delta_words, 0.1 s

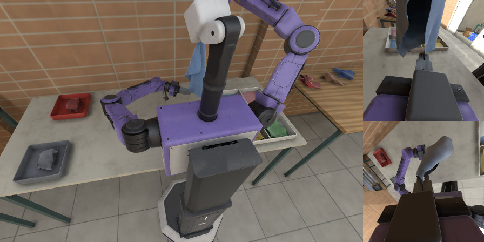R 113 338 813, -37 93 5, 93 37 -4, 6. L 68 683 825, 98 17 -13, -13 0 -99, 2. Base. Camera 1667, 2 76 65, 100 -3 0

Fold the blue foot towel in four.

R right 1 down 3 near 2 tipnear 1 cw 1 tipleft 1 open 1 L left 4 up 2 near 5 tipleft 2 close 2 B500500500
